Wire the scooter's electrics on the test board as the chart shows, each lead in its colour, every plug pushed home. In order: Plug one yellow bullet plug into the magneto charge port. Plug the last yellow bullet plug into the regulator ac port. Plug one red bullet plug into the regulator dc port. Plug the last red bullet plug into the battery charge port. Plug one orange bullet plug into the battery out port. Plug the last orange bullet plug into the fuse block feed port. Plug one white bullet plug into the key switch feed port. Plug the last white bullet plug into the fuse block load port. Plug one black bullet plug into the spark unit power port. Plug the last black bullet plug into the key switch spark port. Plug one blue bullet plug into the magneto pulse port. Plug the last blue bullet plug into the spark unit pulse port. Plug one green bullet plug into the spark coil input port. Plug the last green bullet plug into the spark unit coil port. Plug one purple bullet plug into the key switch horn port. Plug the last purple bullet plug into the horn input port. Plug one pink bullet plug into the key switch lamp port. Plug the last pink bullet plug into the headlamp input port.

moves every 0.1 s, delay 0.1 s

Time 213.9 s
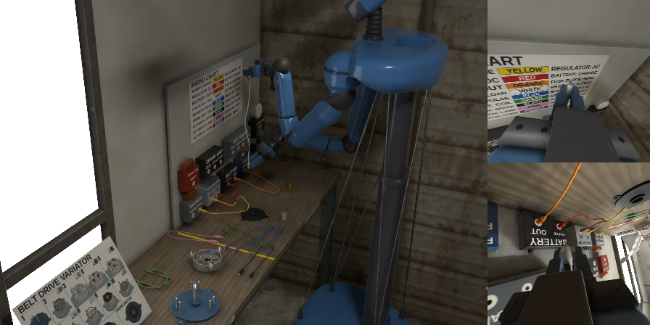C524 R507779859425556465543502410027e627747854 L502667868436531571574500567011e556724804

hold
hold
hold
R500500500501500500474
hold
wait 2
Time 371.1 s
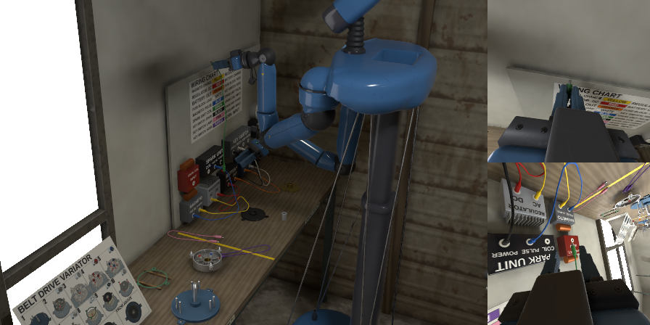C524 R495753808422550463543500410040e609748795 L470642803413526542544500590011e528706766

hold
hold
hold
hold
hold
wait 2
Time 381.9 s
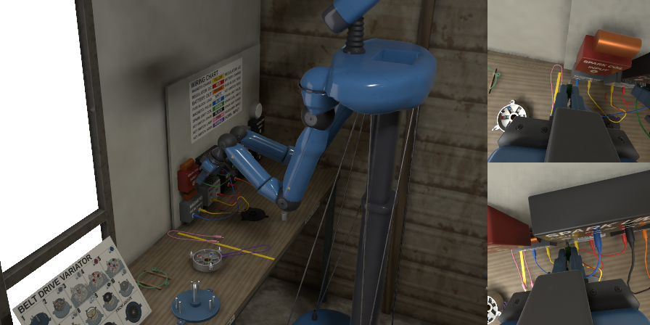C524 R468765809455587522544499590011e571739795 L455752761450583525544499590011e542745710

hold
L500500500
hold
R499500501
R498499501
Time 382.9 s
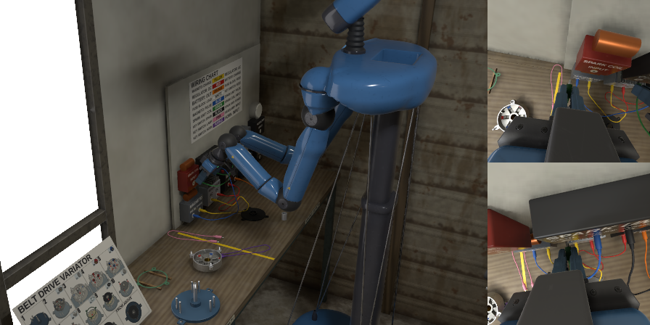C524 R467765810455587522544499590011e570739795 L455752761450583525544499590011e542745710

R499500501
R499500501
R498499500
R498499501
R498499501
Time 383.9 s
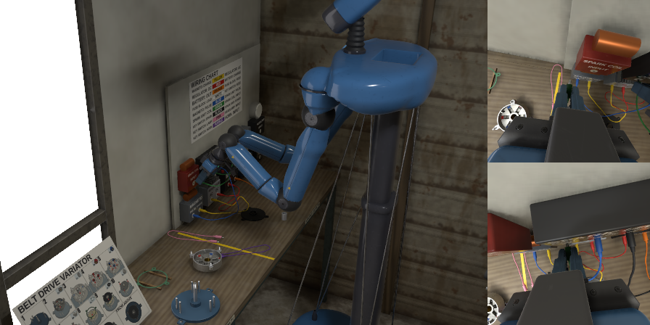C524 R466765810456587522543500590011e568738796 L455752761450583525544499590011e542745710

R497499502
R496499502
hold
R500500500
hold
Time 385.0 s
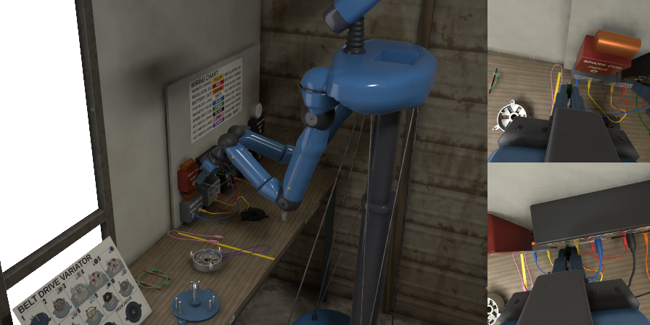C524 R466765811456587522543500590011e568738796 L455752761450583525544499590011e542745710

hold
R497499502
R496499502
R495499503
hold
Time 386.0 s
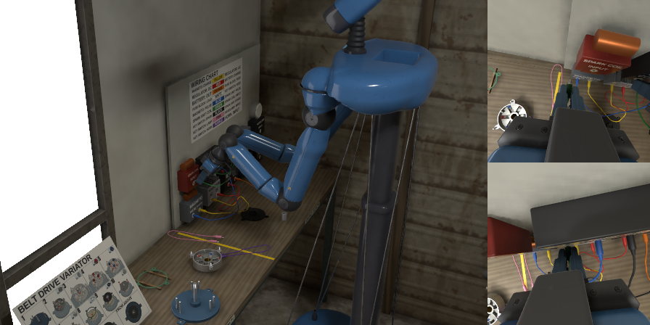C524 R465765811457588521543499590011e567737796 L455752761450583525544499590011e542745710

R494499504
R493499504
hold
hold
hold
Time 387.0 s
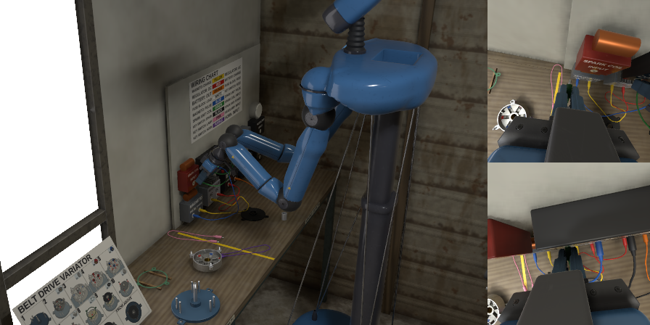C524 R465765811456587522544499590011e567737796 L455752761450583525544499590011e542745710

R503499499
hold
hold
hold
hold
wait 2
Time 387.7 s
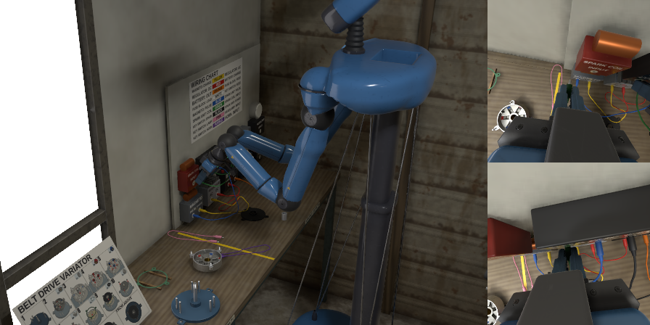C524 R465765811455586522543500590011e568738796 L455752762450583525544499590011e542745710

hold
R501499500500500500500
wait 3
R500500500
hold
hold
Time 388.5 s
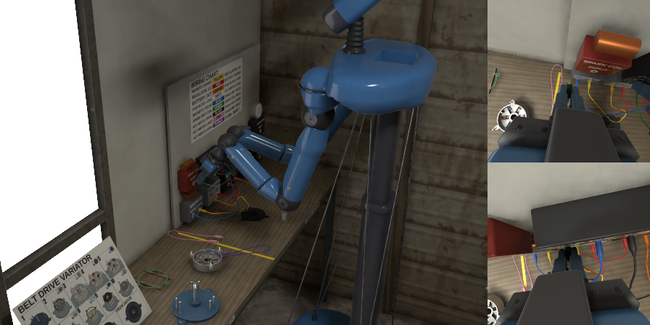C524 R465765811455586522543500590011e568738796 L455752761450583525544499590011e542745710

hold
R500500500500500500515
hold
hold
hold
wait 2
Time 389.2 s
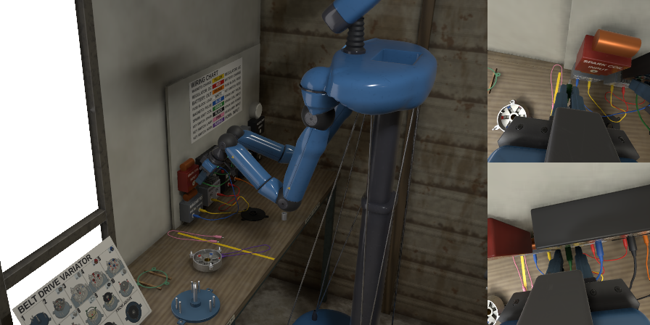C524 R465765811455586522543500590026e568738796 L455752761450583525544499590011e542745710

hold
R501499500
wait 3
R504496498
R508492495
R510488494
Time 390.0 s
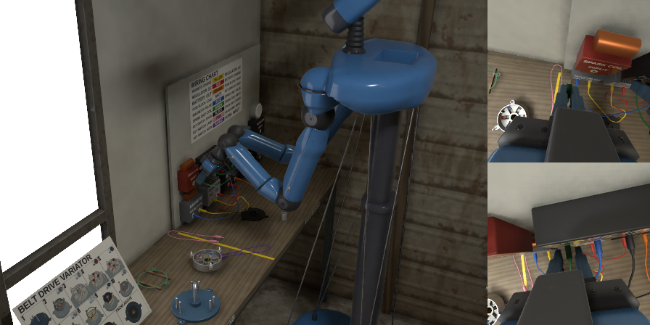C524 R466764810455586522543500590026e569738795 L455752761450583525544499590011e542745710

R510486495
R507488496
R505493496
R503497498
hold
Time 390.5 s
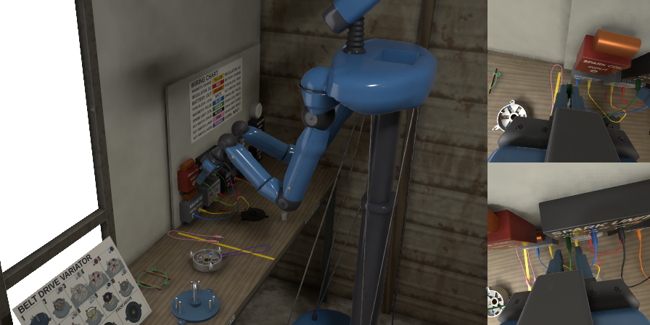C524 R470759808455586522543500590026e570739795 L455752761450583525544499590011e542745710

hold
hold
R500499500
hold
hold
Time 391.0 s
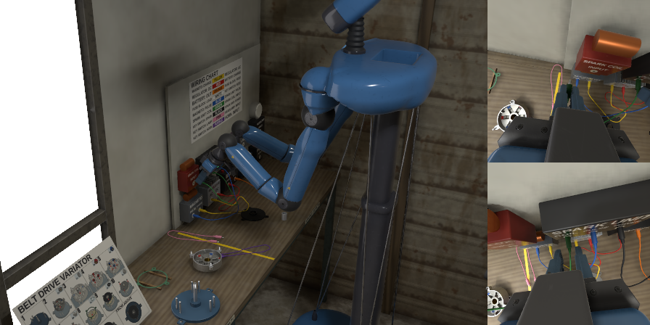C524 R470759808455586522543500590026e570739795 L455752761450583525544499590011e542745710

hold
hold
hold
hold
hold
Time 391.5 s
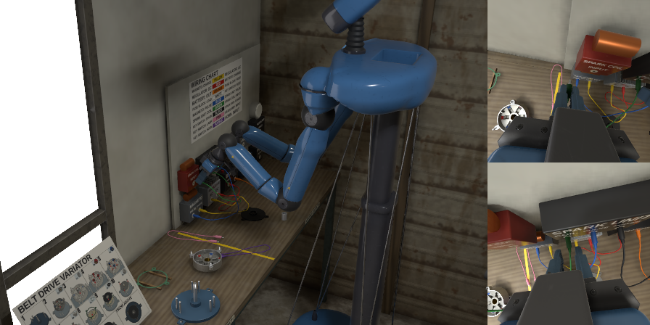C524 R470759808455586522543500590026e570739795 L455752761450583525544499590011e542745710

hold
hold
hold
hold
hold
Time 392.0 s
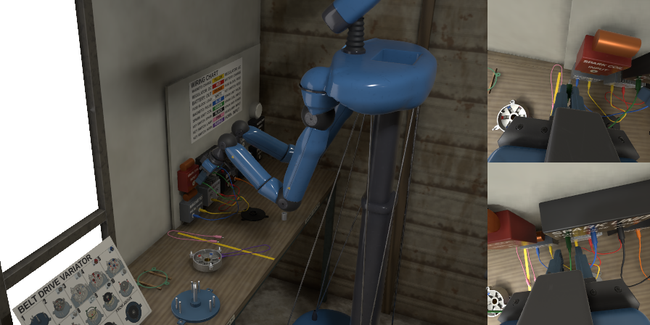C524 R470759808455586522543500590026e570739795 L455752761450583525544499590011e542745710

hold
hold
hold
R504498502 L501501502
R508497505500499500500 L501503505
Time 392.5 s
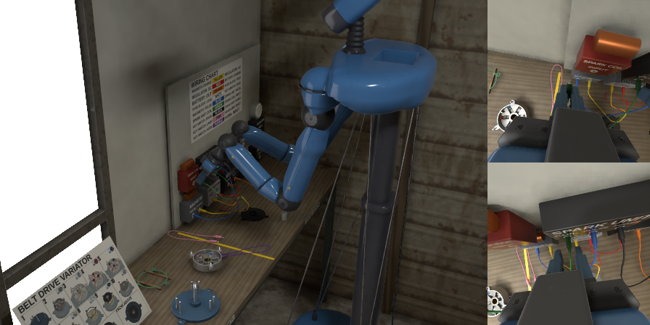C524 R471758809455586522543500590026e571739795 L455753762450583525544499590011e542745710

R512496509500498500500 L501506508
R515494511500497501500 L501507510
R517494513501497501500 L501508511
R518494513501497501500 L501508512
R519494514500496501500 L501508513
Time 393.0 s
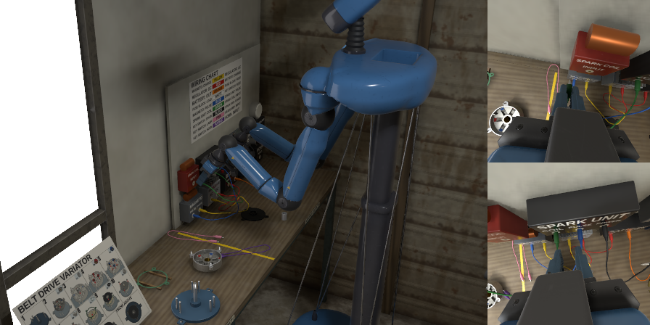C524 R479755815453586520539499592026e577742797 L455757767450583525544499590011e543745712

R519494514500496501500 L501508513
R518493513501497500500 L500508513499500499500
R518492513501497500500 L500508513
R518493513500497501500 L500508512
R518494513500497501500 L500508512
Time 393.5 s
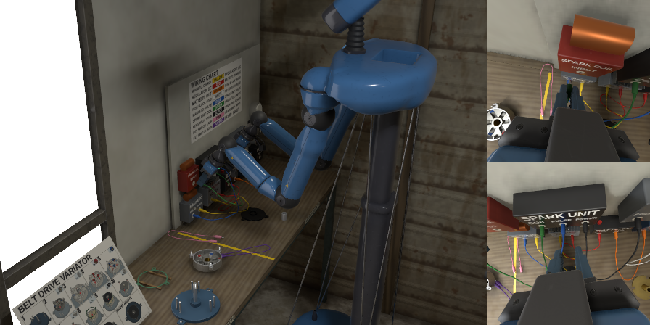C524 R489752822450585517532500595026e585744799 L455762775451584524544500590011e541744715

R516495512500497501500 L499507512500500499500
R513495510500497501500 L499506510
R511497508 L499504508
R507498506501499500500 L499502505
R503499503 L500501502
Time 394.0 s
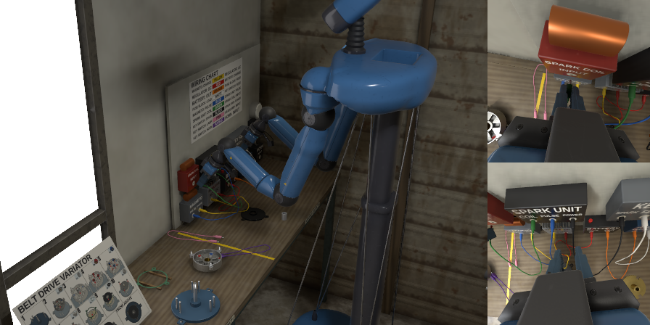C524 R496749828448584515528500596026e590745800 L455765780452584524544500590011e540743717

hold
hold
hold
L499499500
L498499500
L497500500
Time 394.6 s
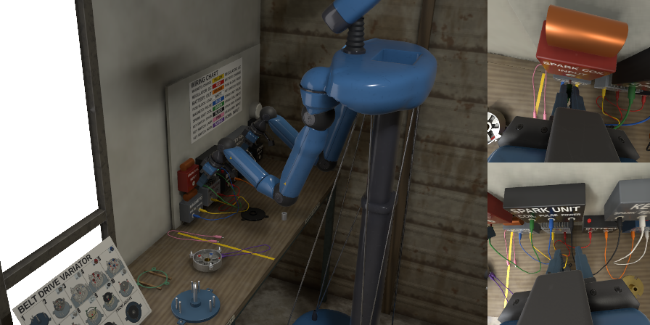C524 R496750828448584516528499596026e590745800 L454765780452584524544500590011e540743717

hold
L498499500
L498499501
hold
L499500501
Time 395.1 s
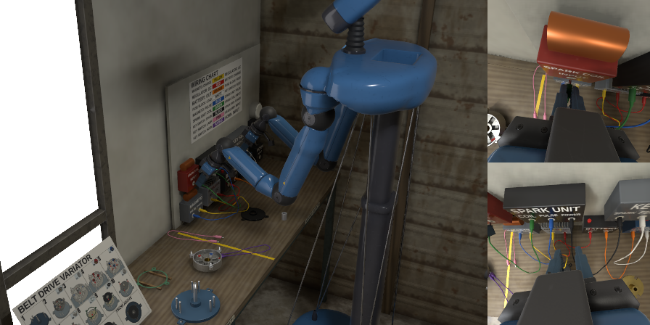C524 R496750828448584516528499596026e590745800 L453765780452584524544500590011e539742718

L498500501
hold
L499499500
L499499501
L498499501
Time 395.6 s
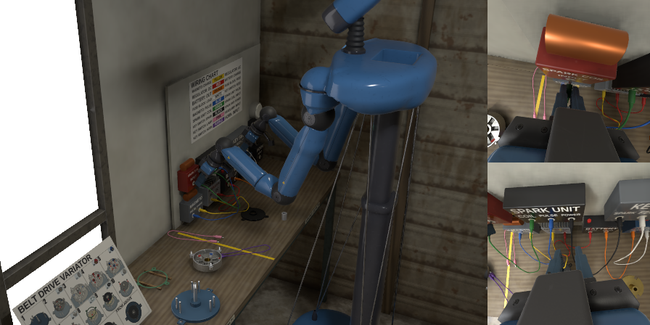C524 R496750828448584516528499596026e590746800 L452765781452585524544500590011e538742718

L498499501500500500500
hold
L497499501
hold
R500500500 L497499501
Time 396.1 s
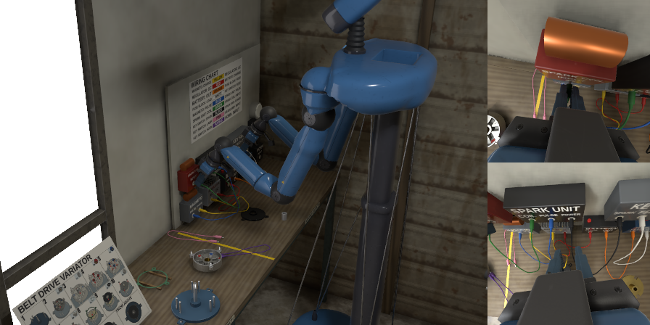C524 R496749828448584516528499596026e590745800 L452765781453585524544499590011e537742719

L496499501
hold
L499500500500500500500
hold
hold
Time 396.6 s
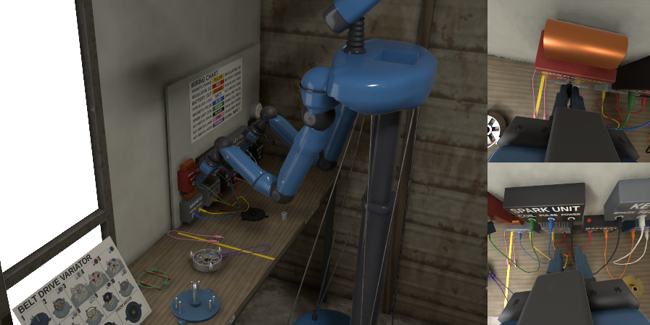C524 R496749828448584516528499596026e590746800 L452765781453585524544499590011e537742719

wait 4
L499500500500500501500
L498500500
L497499501
L496499501
L495499502
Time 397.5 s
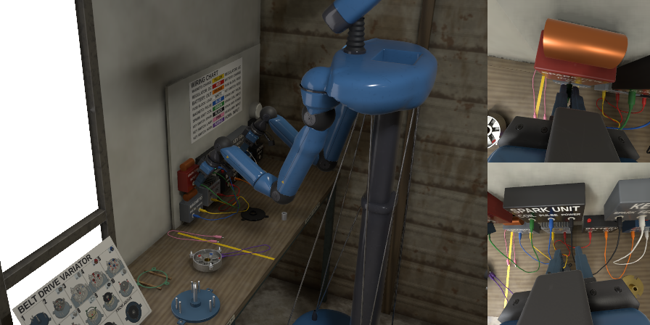C524 R496749828448584516528499596026e590746800 L452764781453585523544500590011e537741719

hold
L494499502
L494499503
L494499503
L493499503
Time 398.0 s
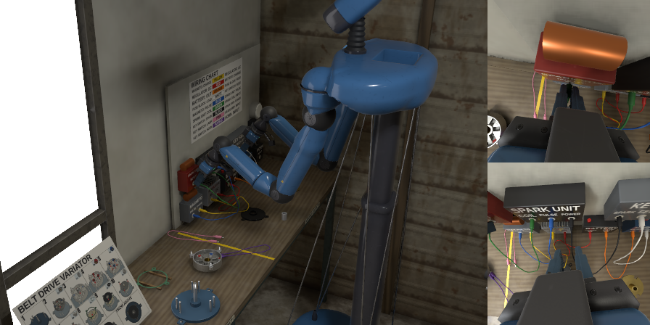C524 R496749828448584516528499596026e590746800 L451764781454586523544500590011e536741720

L492500503
L492500503
L493500503
L493499503
L493499503
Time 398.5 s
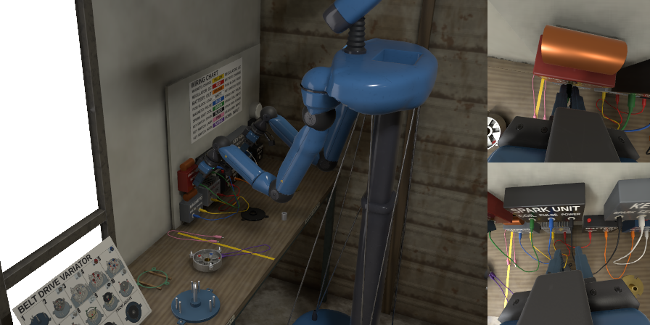C524 R496749828448584516528499596026e590746800 L450765782454586523544500590011e535741720

hold
hold
L494499502
L496499501
L498499501
L499499500
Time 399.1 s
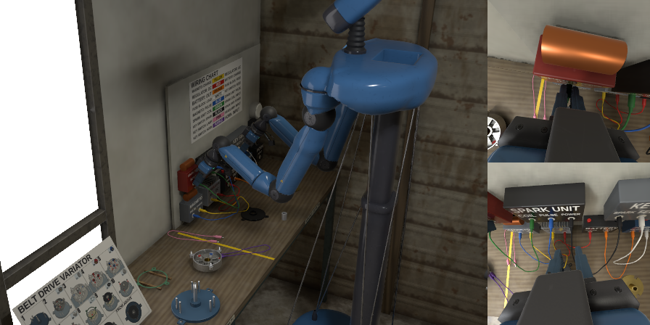C524 R496749828448584516528499596026e590746800 L450765782453585523544500590011e536741720

L501499499
L502499499
L503499499
hold
hold
hold
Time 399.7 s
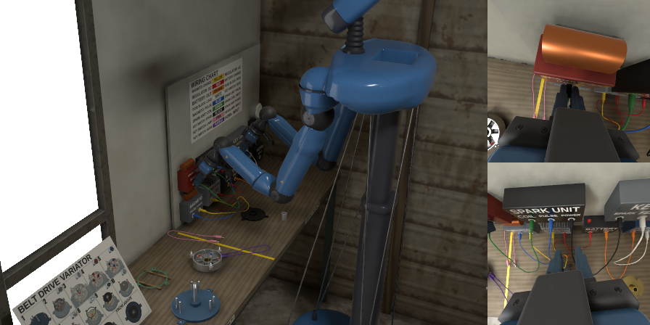C524 R496750828448584516528499596026e590746800 L450765782452584524544500590011e537741719

hold
hold
hold
L501499499500500500500
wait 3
L501499499500500500516
hold
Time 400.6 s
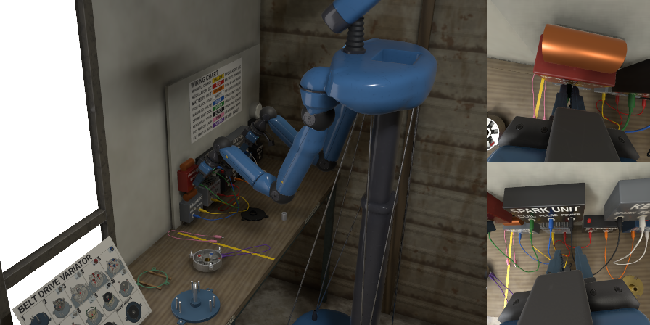C524 R496750828448584516528499596026e590746800 L450765782452584524544500590011e537741719

hold
hold
hold
hold
hold
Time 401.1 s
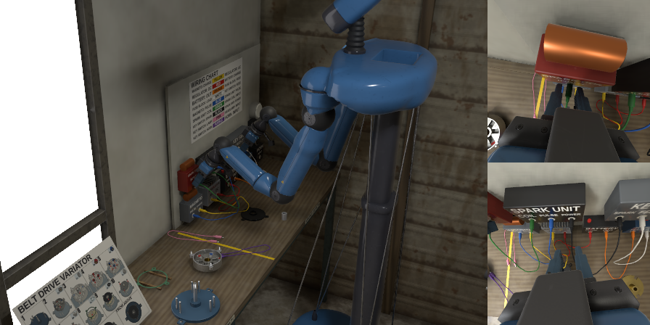C524 R496750828448584516528499596026e590746800 L451764781452584524544500590027e537741719

hold
hold
L500499501
L500500501500499499500
hold
L500500500500500500500
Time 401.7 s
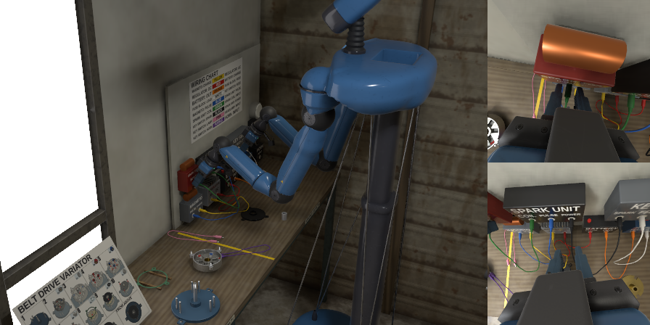C524 R496750828448584516528499596026e590746800 L450765782452585523543499590027e536741719

L501499500
L504495498
L508489496500501501500
L513484493
L517481491
L519481487499497500500
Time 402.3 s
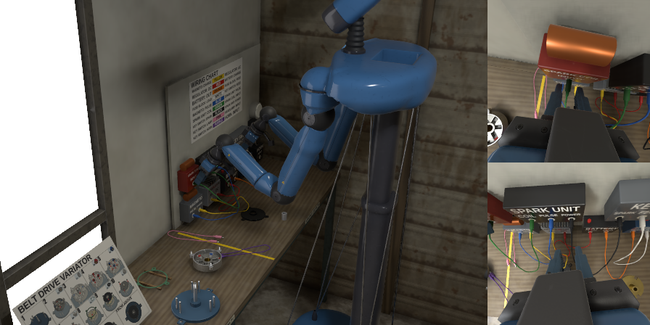C524 R496750828448584516528499596026e590746800 L455759779452584524544500590027e539743718

L520481482499495499500
L519484481500494499500
L516489481500493499500
L512492484499493498500
L508495488499494498500
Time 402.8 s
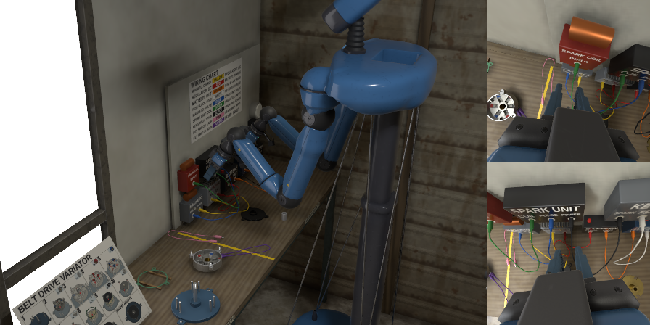C524 R496749828448584516528499596026e590746800 L465751770451585519535500594027e544744714

L504498493
hold
hold
hold
L500499500 B501496500
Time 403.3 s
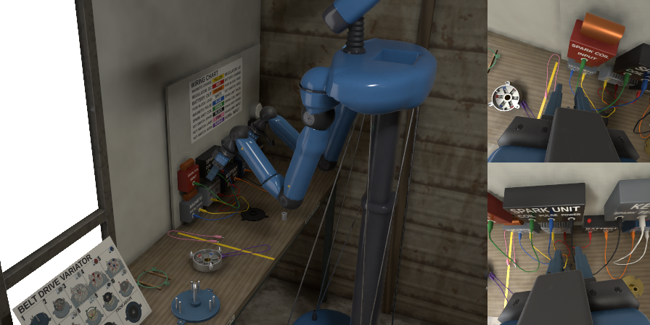C524 R496750828448584516528499596026e590746800 L466750768451586516531500595027e544745714

B502486500
B503475500
B505465500
B506456500
B507448500
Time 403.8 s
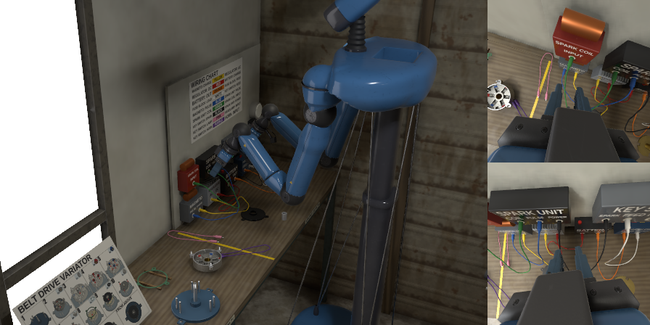C524 R500749842448584516528499596026e594746815 L471750782451586516531500595027e549745728

B507444499
B508442499
B508441500
B508443500
B507447500
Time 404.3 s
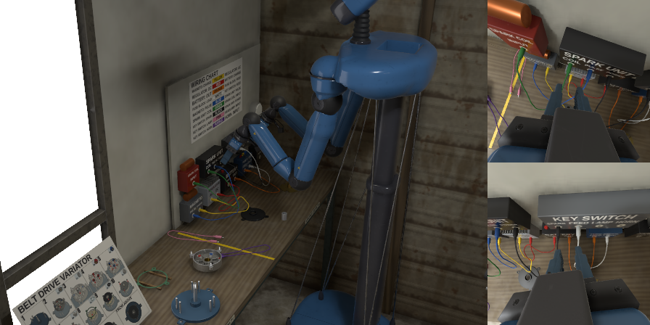C524 R511750873448584516528499596026e605746846 L481750813451586516532500595027e559745759

B507453500
B505461500
B504470500
B503481500
B501492500
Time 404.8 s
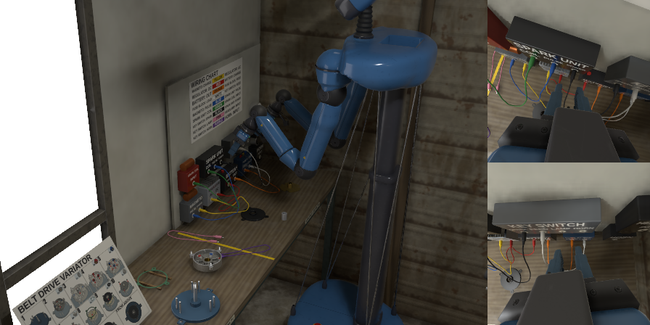C524 R517750893448584515528500596026e611746864 L488750833451586516532501595027e565745778

hold
hold
hold
hold
hold
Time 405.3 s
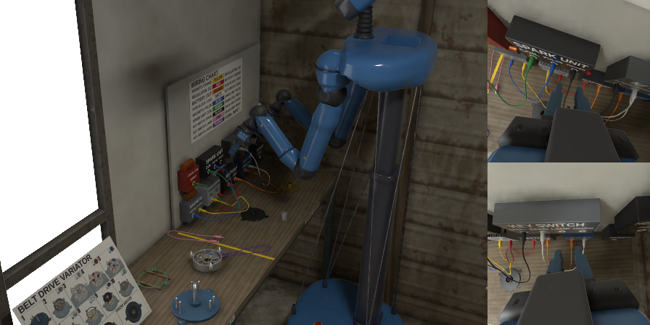C524 R517749892448584516528499596026e611746864 L487750832451586516532500595027e565745778

hold
hold
hold
L501500490500499500491
L502500482500497499500
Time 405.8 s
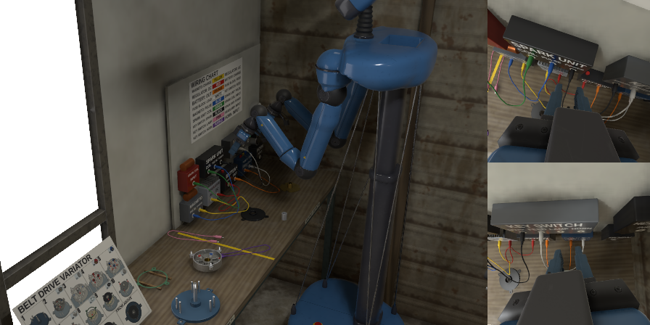C524 R517750892448584516528499596026e611746865 L488750831451586516531500595027e566745778

L503501473500495499500
L503501466500494499500
L504502461499493498500
L504503458499492498500
L504504457500492498500
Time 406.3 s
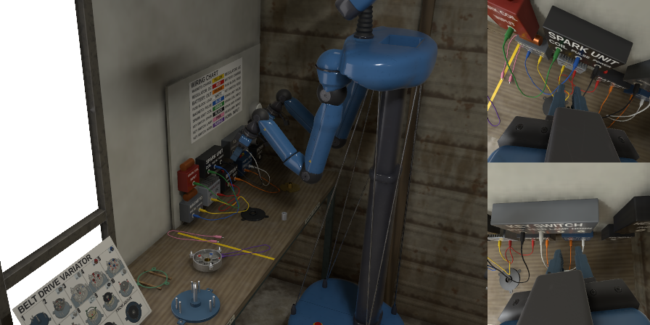C524 R517750892448584516528499596026e611746865 L490751812452587510519499598018e572747770

L505505457500492498500
L505505457499492498500
L504505457499491498500
L503506458499491498500
L503508458499491498500
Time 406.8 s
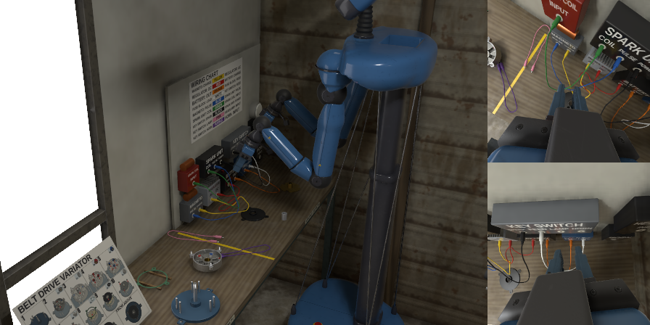C524 R517749892448584516528499596026e611746865 L492754788455589503504499600018e580748763

L503511458499492498500
L504513459500492497500
L504515460500491497500
L503517461499491498500
L503519462499492498500
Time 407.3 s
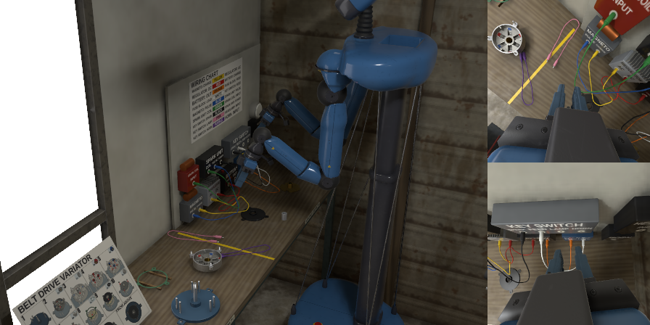C524 R517749892448584516528499596026e611746865 L494762765459591496488499599018e587748761

L502520463500492498500
L502523463500492498500
L502525464500492497500
L502527466500492497500
L501529468500492498500
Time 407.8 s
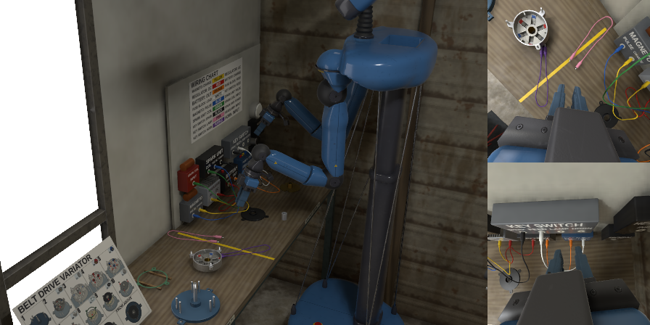C524 R517749892448584516528499596026e611746865 L496775745465593491473499596018e590748763

L499531471500493498500
L498533474500493498500
L499535477500493498500
L499536480500494498500
L499533484500495498500
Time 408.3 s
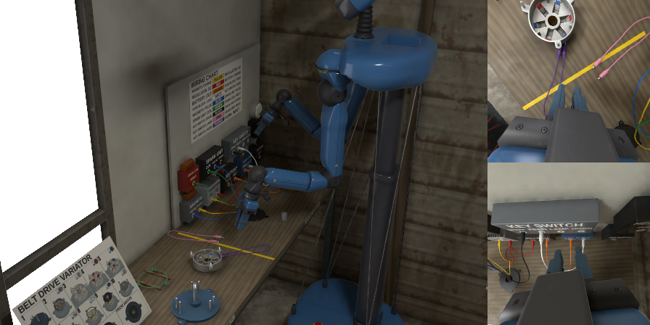C524 R517749892448584516528499596026e611746865 L495794731470595488461499592018e588748763

L499529487500496499500
L499522491500497499500
L499515495500498500500
L500508497500499500500
hold
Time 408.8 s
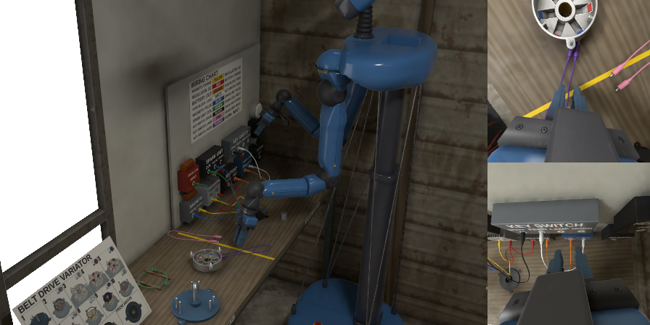C524 R517750892448584516528499596026e611746865 L495805726472595487456500590018e586748763

hold
hold
L499503501500498500500
L497508502500497500500
L497513502500497500500
L499515502500497500500
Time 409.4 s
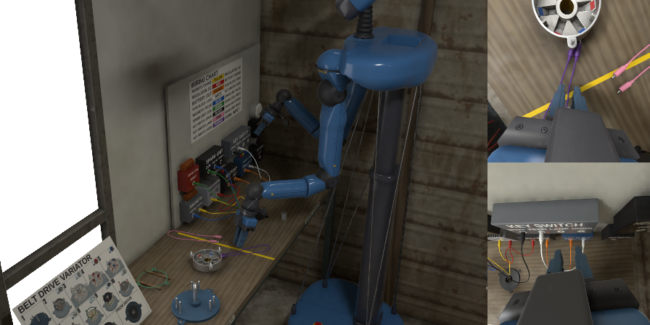C524 R517749892448584516528499596026e611746865 L494807727473595486453500588018e585748762

L499513501
L500509500
L500504500
hold
hold
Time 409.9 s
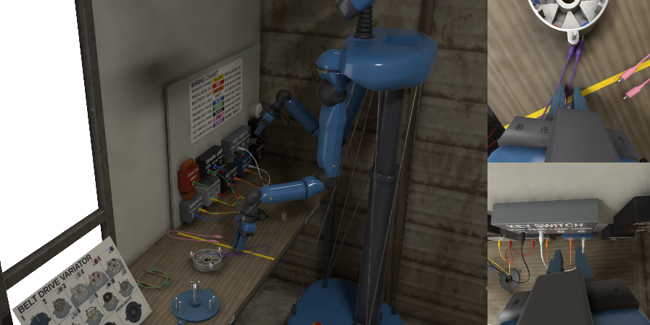C524 R517749892448584516528499596026e611746865 L494812727473595485451500587018e585748762

L501500500
L501501500
L500501500
hold
L500501500
L500501500
